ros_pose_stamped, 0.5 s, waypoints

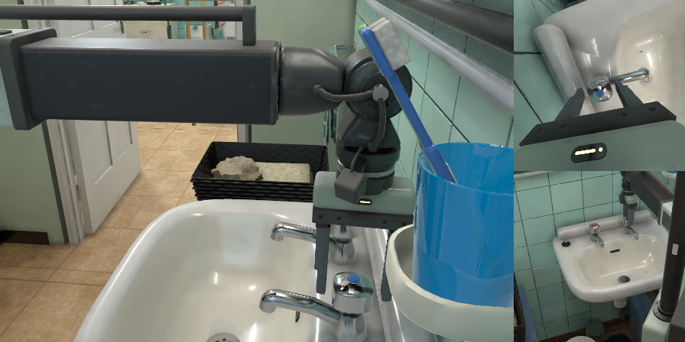R 577 547 138, 0 0 -100, -76 -66 0, 69. Camera 879 150 508, -72 57 -40, 62 78 0
pose: {position: {x: 0.5770, y: 0.5472, z: 0.1385}, orientation: {x: 0.910, y: -0.415, z: 0.001, w: 0.001}}
gripper: {position: 0.0686}

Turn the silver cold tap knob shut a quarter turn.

pose: {position: {x: 0.5767, y: 0.5468, z: 0.1798}, orientation: {x: 0.910, y: -0.416, z: 0.001, w: 0.000}}
